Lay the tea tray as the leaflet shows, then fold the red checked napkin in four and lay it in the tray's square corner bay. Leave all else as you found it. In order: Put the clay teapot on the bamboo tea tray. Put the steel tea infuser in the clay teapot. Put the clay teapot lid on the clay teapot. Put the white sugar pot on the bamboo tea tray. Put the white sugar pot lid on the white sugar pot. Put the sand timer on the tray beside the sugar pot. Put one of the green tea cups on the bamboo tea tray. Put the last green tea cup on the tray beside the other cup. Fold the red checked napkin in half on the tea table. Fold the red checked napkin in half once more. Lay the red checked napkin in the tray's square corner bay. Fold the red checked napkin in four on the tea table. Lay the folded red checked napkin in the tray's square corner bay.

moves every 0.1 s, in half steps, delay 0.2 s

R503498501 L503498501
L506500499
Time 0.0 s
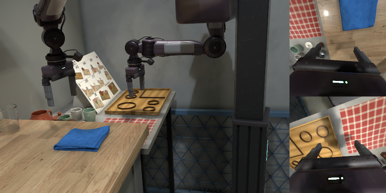C518 R483600581500600500457500410110e572548564 L421576493500600500457500410110e454478434

L518508494500506500500
L534520487502514499500e511522479
L549528478501518497500e520540467
L557530466502522499500e527538459
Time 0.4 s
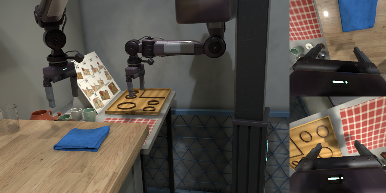C518 R483600581500600500457500410110e572548564 L423578492500600500454500411110e455478433

L555528460501524502500e532534453
R503500501 L547520462499522503500e531528458
L537512469498516501500e523518472
L521504481498510501500e515508482
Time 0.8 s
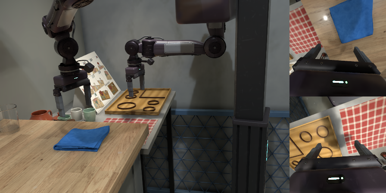C518 R483600581500600500457500410110e572548564 L434584484501600501440501420110e461486423

L509500492e506504494
hold
hold
hold
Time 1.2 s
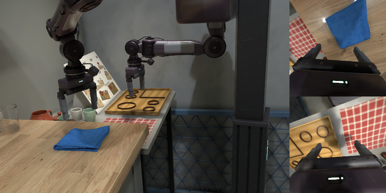C518 R483600581500600500457500410110e572547564 L438585481500600500435500424110e465488418

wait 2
L505498501
hold
L505498501
hold
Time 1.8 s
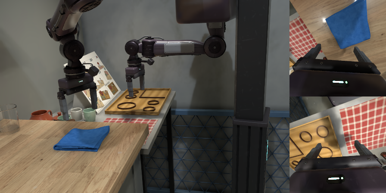C518 R483600581500600500457500410110e572547564 L438585481500600500435500424110e465488418

hold
hold
B501499498
B503497490
B506493479
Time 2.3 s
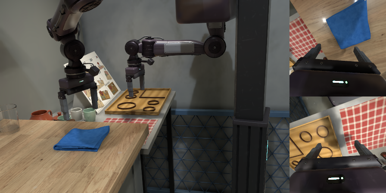C518 R483600581500600500457500410110e572547564 L439585481500600500435500424110e465488418

B510489468
B513485457
B515482447
B517479439
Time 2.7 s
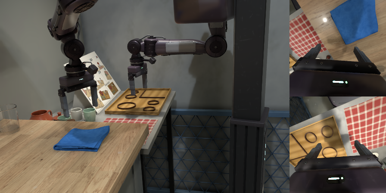C518 R487600589500600500452500412110e574547567 L436585491500600500431500428110e459488428

B519477433
L504496499 B521476429
B521475425
B521474424
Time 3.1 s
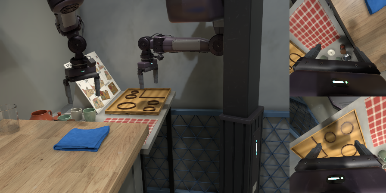C518 R501600614500600500437500423110e583547575 L433585527500600500419500442110e444488460

B521474425
B521474427
B520476431
B518479437
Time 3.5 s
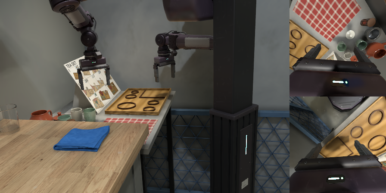C518 R524600640500600500421500439110e596547583 L439585571500600500407500462110e433488503

B516481445
B513484454
B511488464
B508492474
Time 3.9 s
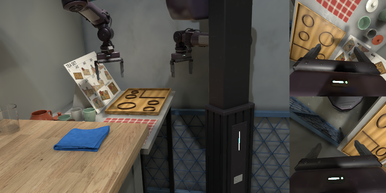C518 R549600658500600500410500456110e608547588 L452585607500600500402500481110e433488541

B504496486
hold
hold
L489490487500502500497 B500500500
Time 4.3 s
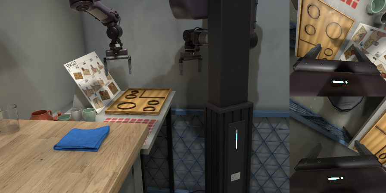C518 R561600663500600500407500464110e613547589 L459585621500600499401500489110e435488557

L477486479500504500488
L455496462500508500500
L437510445500512500479
L425518435500512500500
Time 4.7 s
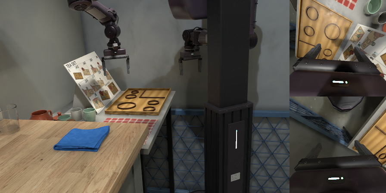C518 R560600663500600500407500464110e613547589 L456584618500600500400500491110e434487554

L419522435500512500491
L418524437500512500500
L419524442502512501491
L418524444502512501500
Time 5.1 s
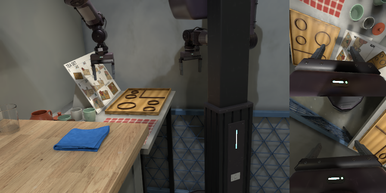C518 R560600663500600500407500464110e613547589 L440587605500600499400500500080e434483541

L418524446499512502492
L415522447499512502500
L413522448500512500491
L412520450502512501500
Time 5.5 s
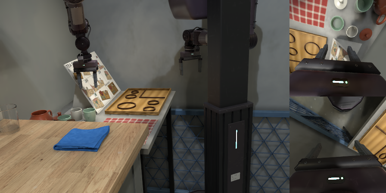C518 R560600663500600500407500464110e613547589 L421593593500600500400500510063e435481534

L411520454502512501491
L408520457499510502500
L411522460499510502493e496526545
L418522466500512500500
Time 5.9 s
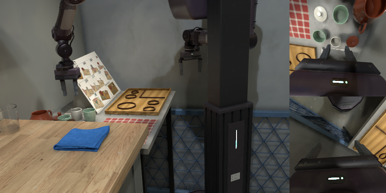C518 R560600663500600500407500464110e613547589 L400599582501600500402500519045e435482534

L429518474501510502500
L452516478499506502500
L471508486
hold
